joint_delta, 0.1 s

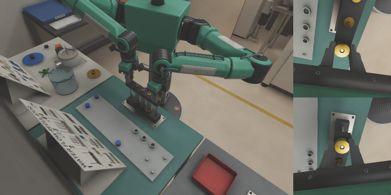R joints 125 11 -112 107 -59 69 -8, 461 36 184, 0 0 -100, -100 -3 0, 27. L joints 102 49 -89 114 101 -95 -37, 513 208 180, 0 0 -100, -97 23 0, 27. Torso joints 594. Camera 1052 388 826, -60 -26 -75, -42 91 2

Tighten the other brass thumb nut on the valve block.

R546480452502542455772473 L486500516499495491201473
